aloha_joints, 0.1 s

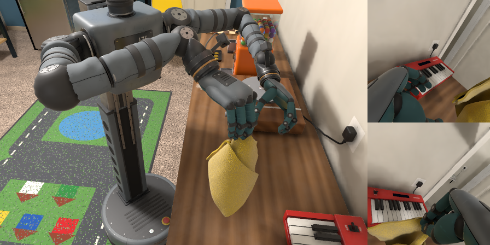R joints 103 21 -84 105 48 -84 78, 528 30 327, 34 4 -94, 93 11 34, 0, tips 14 42 124, 21 49 125, 3 54 127, -13 47 121, -27 49 110. L joints 65 83 -77 116 85 -13 69, 490 196 236, 24 -85 -48, -96 -27 0, 59, tips 15 -10 125, 21 -84 126, 4 -85 126, -12 -85 121, -27 -87 109. Torso joints 741. Camera 773 -328 697, -60 48 -65, 62 78 1
[1.137, 1.452, -1.342, 2.023, 1.477, -0.226, 1.196, 0.62, 0.015, -0.010, 0.125, 0.021, -0.084, 0.126, 0.004, -0.085, 0.126, -0.012, -0.085, 0.121, -0.027, -0.087, 0.109, 1.789, 0.373, -1.459, 1.832, 0.837, -1.469, 1.357, 0.00, 0.014, 0.042, 0.124, 0.021, 0.049, 0.125, 0.003, 0.054, 0.127, -0.013, 0.047, 0.121, -0.027, 0.049, 0.110, 0.741]

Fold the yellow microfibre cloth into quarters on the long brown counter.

[1.114, 1.426, -1.316, 2.051, 1.172, -0.245, 1.517, 0.58, 0.015, -0.011, 0.125, 0.021, -0.083, 0.126, 0.004, -0.084, 0.126, -0.012, -0.085, 0.121, -0.028, -0.087, 0.109, 1.773, 0.352, -1.472, 1.808, 0.814, -1.480, 1.383, 0.01, 0.017, 0.059, 0.117, 0.020, 0.040, 0.122, 0.004, 0.044, 0.123, -0.013, 0.047, 0.122, -0.027, 0.049, 0.110, 0.741]
